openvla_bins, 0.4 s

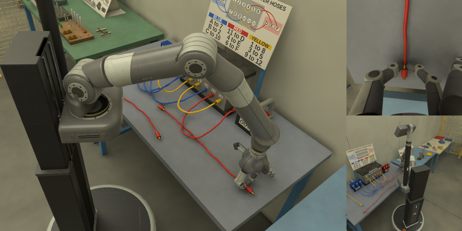R 293 276 1213, -9 79 61, 81 -30 51, 8, tips 0 -15 177, 30 124 158, 0 16 178, -30 125 157. Base. Camera 1026, 5 -74 -67

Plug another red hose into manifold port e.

128 128 128 128 128 128 0 128 149 116 128 120 135 128 98 109 128 121 134 128 128 128
